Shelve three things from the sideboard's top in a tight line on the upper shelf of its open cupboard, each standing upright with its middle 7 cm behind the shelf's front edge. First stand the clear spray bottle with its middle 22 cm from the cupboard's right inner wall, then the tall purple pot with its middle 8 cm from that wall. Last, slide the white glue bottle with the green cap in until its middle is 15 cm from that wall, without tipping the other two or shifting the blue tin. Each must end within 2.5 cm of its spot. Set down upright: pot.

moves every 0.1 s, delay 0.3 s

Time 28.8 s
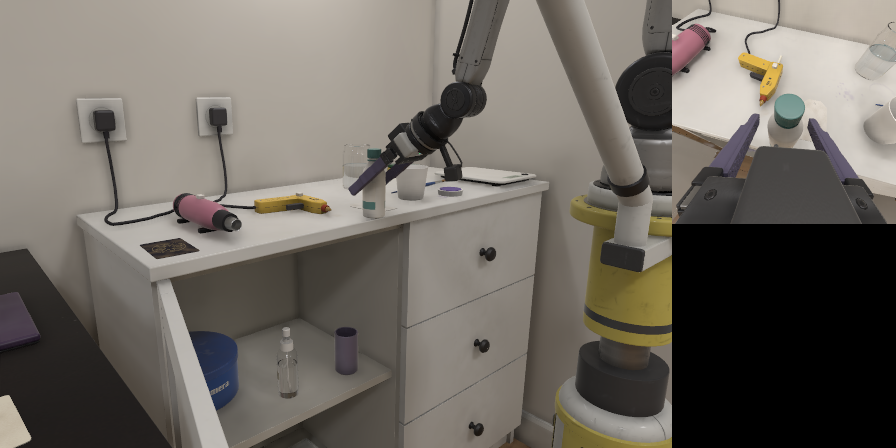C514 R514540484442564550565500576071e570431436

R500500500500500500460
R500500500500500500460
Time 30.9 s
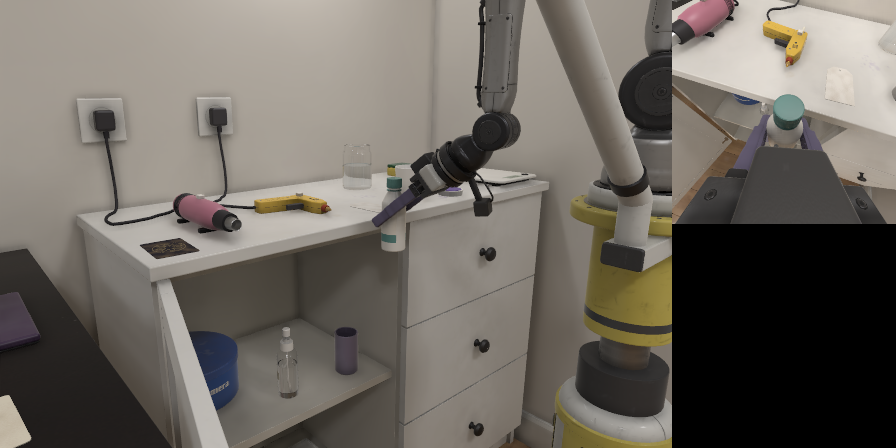C514 R521554465439564547561500579040e565438432

R497554497
R497554498500502500500
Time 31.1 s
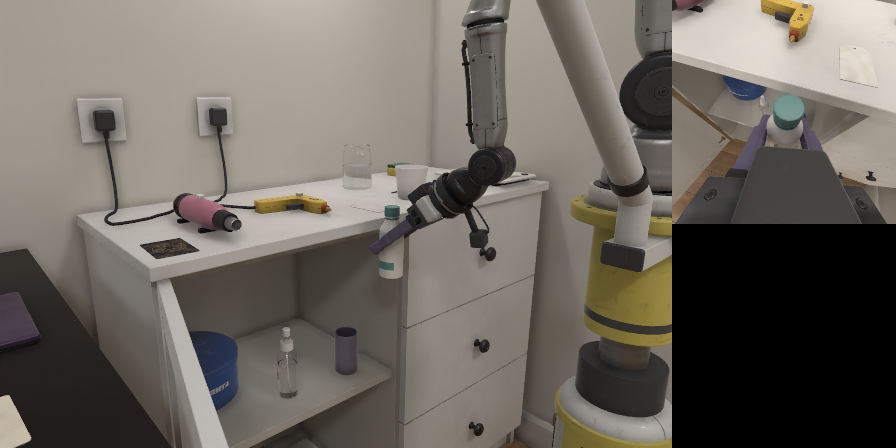C514 R520569464440564548562500578040e554456436

R495553499
R492552503500502499500
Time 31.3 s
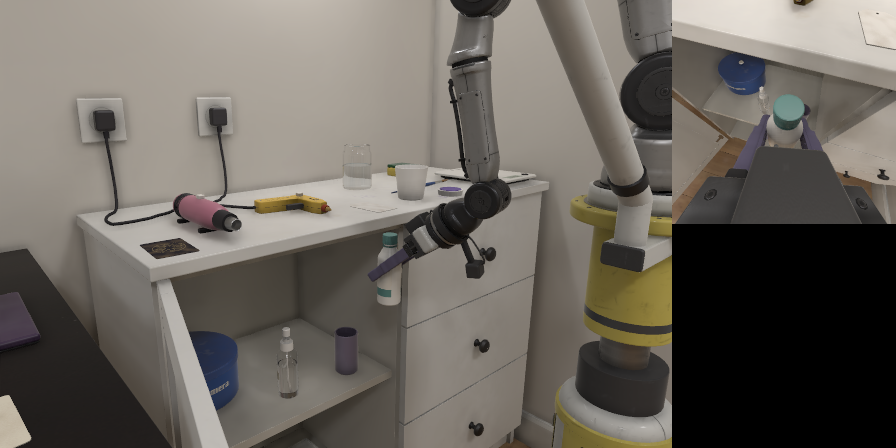C514 R519578464440564548563500578040e551462437

R488551507
R483547512499502500500
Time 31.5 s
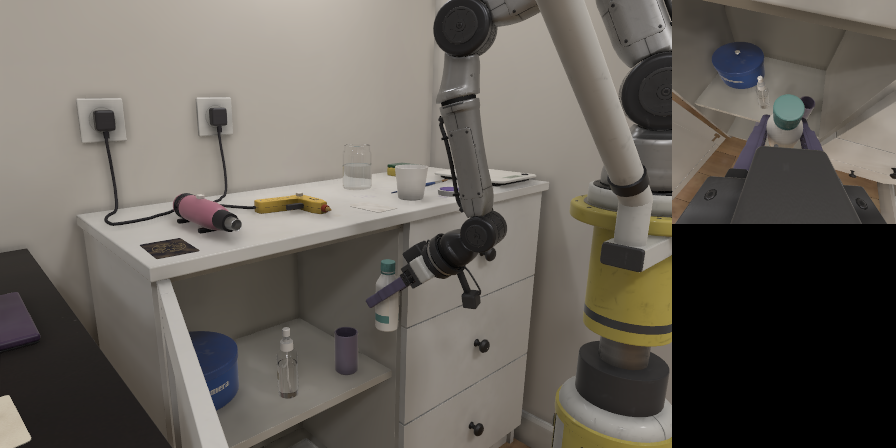C514 R519591463441564549564500577040e547475437

R480541515
R481532515500501499500
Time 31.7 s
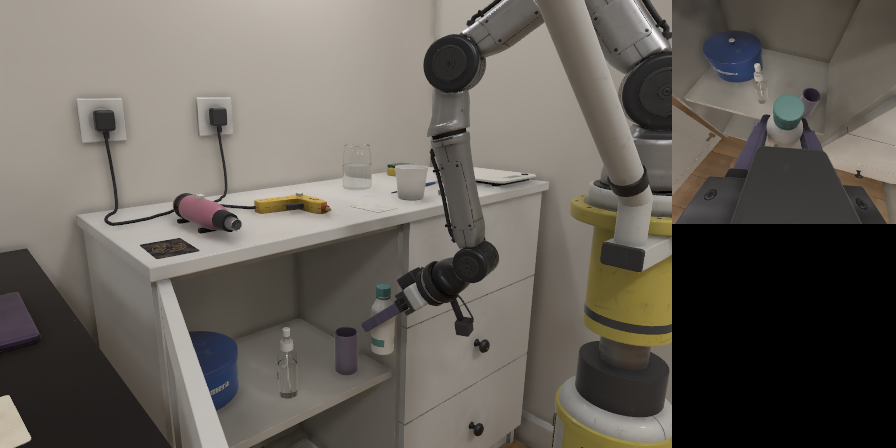C514 R516605465442564550565500576040e542493438

R484524513500501499500
R488516510
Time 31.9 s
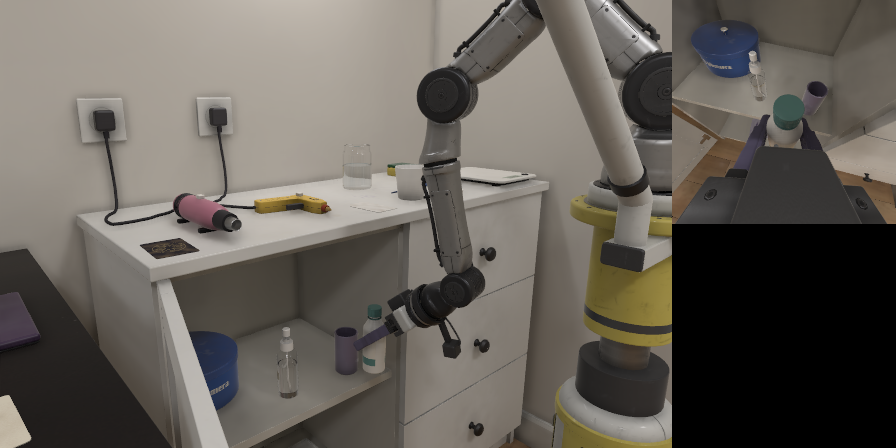C514 R512613468442564551566500575040e542498439

R493509506
R497504503
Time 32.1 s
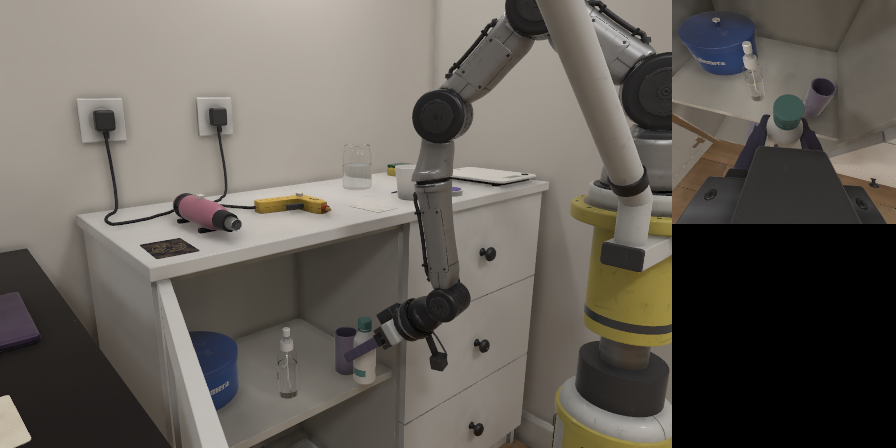C514 R508619471443564551567500574040e541505440

hold
hold
